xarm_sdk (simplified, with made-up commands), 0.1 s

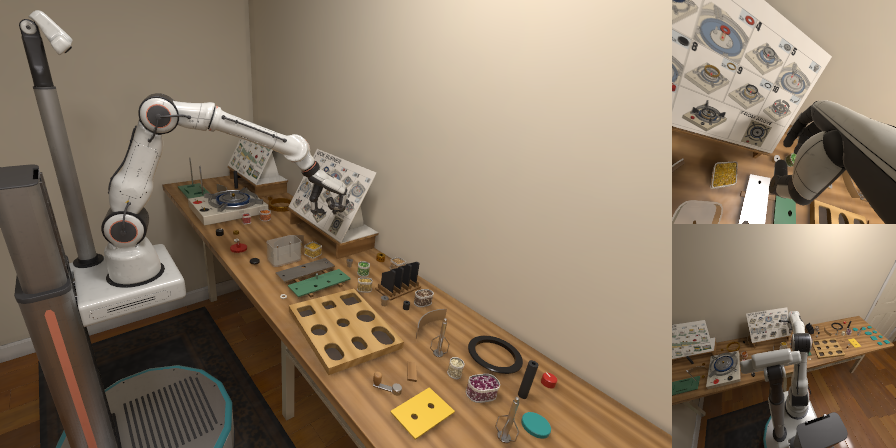R 706 -158 197, -1 0 -100, 96 -28 -1, 15, tips 25 41 155, 25 92 157, 8 62 105, -14 57 94, -30 55 85. Base. Camera -34 -1216 748, 54 73 -41, 82 -57 5
arm.set_servo_cartesian([706.2, -158.2, 197.4, -179.3, 0.3, 73.5])
arm.set_gripper_position(91)
arm.move_thumb(24.6, 41.0, 154.9)
arm.move_index(24.7, 92.2, 156.8)
arm.move_middle(8.4, 61.6, 105.4)
arm.move_ring(-14.2, 57.0, 93.8)
arm.move_little(-30.2, 55.1, 84.8)
base.move(0.0, 0.0, 0.0)

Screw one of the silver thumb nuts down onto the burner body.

arm.set_servo_cartesian([739.6, -201.7, 194.9, -180.1, 0.4, 74.1])
arm.set_gripper_position(93)
arm.move_thumb(24.6, 40.5, 154.9)
arm.move_index(24.5, 92.1, 156.7)
arm.move_middle(8.8, 61.8, 105.3)
arm.move_ring(-14.2, 57.1, 93.0)
arm.move_little(-29.8, 55.0, 84.9)
